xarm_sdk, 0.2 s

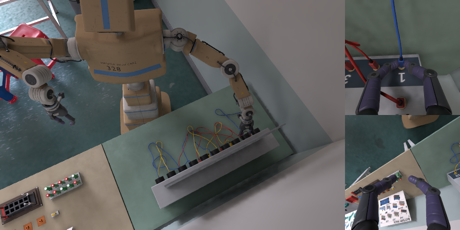R 361 -304 1167, 20 -4 -98, 26 97 1, 25, tips 0 -21 146, 0 21 147. L 456 676 850, 46 16 -87, -33 94 0, 6, tips 0 9 145, 0 -13 145. Base. Camera 731 166 2144, -34 5 -94, 11 99 1
right.set_servo_cartesian([360.7, -303.9, 1167.1, 179.1, 11.5, 165.0])
right.set_gripper_position(168)
right.move_thumb(0.0, -20.7, 145.8)
right.move_index(0.0, 20.8, 146.8)
left.set_servo_cartesian([455.7, 675.7, 850.5, -179.9, 29.3, -160.7])
left.set_gripper_position(39)
left.move_thumb(0.0, 9.0, 144.8)
left.move_index(0.0, -13.4, 145.1)
base.move(0.0, 0.0, 0.0)

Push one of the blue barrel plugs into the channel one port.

right.set_servo_cartesian([360.5, -304.4, 1167.1, 179.2, 11.5, 165.1])
right.set_gripper_position(165)
right.move_thumb(0.0, -20.3, 146.1)
right.move_index(0.0, 20.9, 146.7)
left.set_servo_cartesian([466.1, 679.5, 851.4, -179.9, 29.6, -160.7])
left.set_gripper_position(0)
left.move_thumb(0.0, -6.8, 136.8)
left.move_index(0.0, 9.4, 133.6)
